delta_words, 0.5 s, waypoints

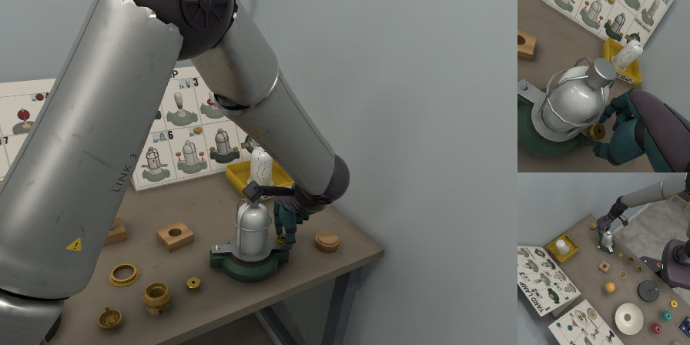R 80 494 600, 0 100 1, -17 -1 98, 16, tips 11 25 125, 19 69 126, 6 44 71, -10 41 63, -22 41 56. Camera 558, 3 50 86, 100 -6 0

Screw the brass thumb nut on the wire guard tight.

R down 4 away 2 ccw 1 open 1t505499500i497501500m500500503r500499503l501499504
